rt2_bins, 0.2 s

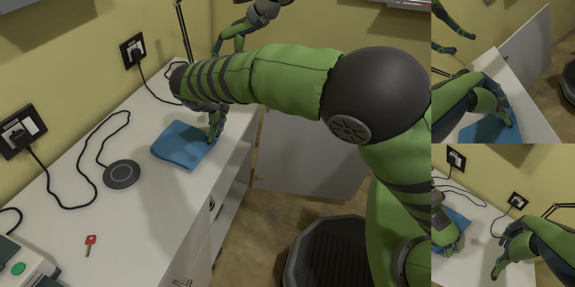R 660 -131 967, 0 0 -100, 100 0 0, 50, tips 15 8 146, 23 73 144, 6 74 144. L 656 26 828, 1 7 -100, 3 100 7, 20, tips 15 -22 147, 23 -57 144, 6 -58 144. Camera 412 539 1379, 29 -63 -72, -91 -41 0

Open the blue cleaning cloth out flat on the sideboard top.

0 128 128 128 128 128 128 147 128 128 128 128 128 128 128 128 128 128 128 128 128 128 128 232 128 126 128 128 131 128 128 131 128
